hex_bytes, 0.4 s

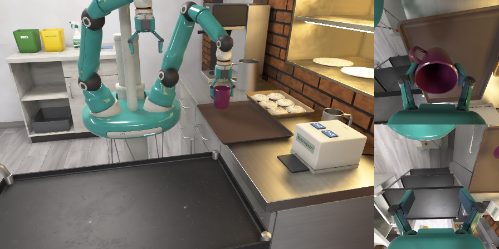R -157 215 1091, 0 100 0, 98 0 22, 96. L 163 431 1227, 0 100 1, 100 0 5, 77. Camera 535, 0 43 90, 100 0 0

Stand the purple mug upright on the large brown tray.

8008008008008008000005F47BB9287EE7FCA02601
